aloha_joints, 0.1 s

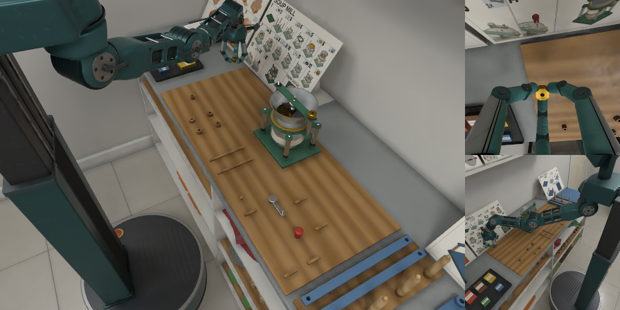R joints -37 62 34 16 -59 154, 583 414 98, 1 1 -100, -51 -86 -1, 20, tips 0 -18 152, 16 9 152, -16 9 152. Torso joints 628. Base. Camera 147 -682 864, 24 61 -76, 93 -36 0
[-0.647, 1.090, 0.586, 0.285, -1.023, 2.690, 0.13, 0.000, -0.018, 0.152, 0.016, 0.009, 0.152, -0.016, 0.009, 0.152, 0.628, 0.000, 0.000, 0.000]

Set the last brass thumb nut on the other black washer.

[-0.648, 1.087, 0.580, 0.286, -1.015, 2.688, 0.03, 0.000, -0.008, 0.148, 0.004, 0.002, 0.146, -0.005, 0.003, 0.146, 0.655, 0.000, 0.000, 0.000]
